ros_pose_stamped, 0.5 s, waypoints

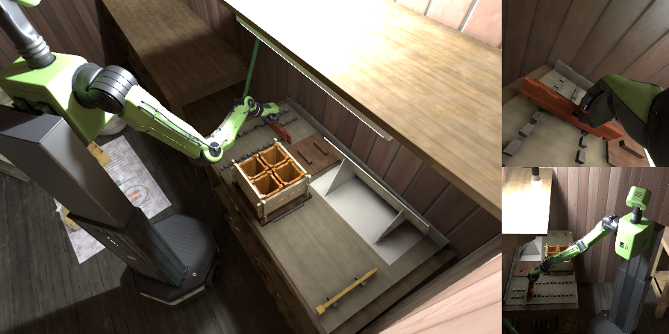R 528 -479 101, 14 -13 -98, 74 -65 18, 5, tips 15 36 124, 24 56 125, 6 56 125, -10 38 59. Base. Camera -414 -759 1054, 55 24 -80, 31 -95 -8
pose: {position: {x: 0.5276, y: -0.4788, z: 0.1007}, orientation: {x: 0.907, y: 0.412, z: 0.036, w: 0.086}}
gripper: {position: 0.0049}
thumb: {thumb_x: 0.0151, thumb_y: 0.0361, thumb_z: 0.1240}
index: {index_x: 0.0240, index_y: 0.0557, index_z: 0.1250}
middle: {middle_x: 0.0063, middle_y: 0.0563, middle_z: 0.1246}
ring: {ring_x: -0.0098, ring_y: 0.0378, ring_z: 0.0590}
base: {forward: 0.0000, left: 0.0000, turn_left: 0.000}

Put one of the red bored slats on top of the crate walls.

pose: {position: {x: 0.4975, y: -0.5108, z: 0.1771}, orientation: {x: 0.946, y: 0.308, z: 0.011, w: 0.102}}
gripper: {position: 0.0000}
thumb: {thumb_x: 0.0159, thumb_y: 0.0459, thumb_z: 0.1209}
index: {index_x: 0.0229, index_y: 0.0505, index_z: 0.1232}
middle: {middle_x: 0.0060, middle_y: 0.0519, middle_z: 0.1228}
ring: {ring_x: -0.0098, ring_y: 0.0383, ring_z: 0.0588}
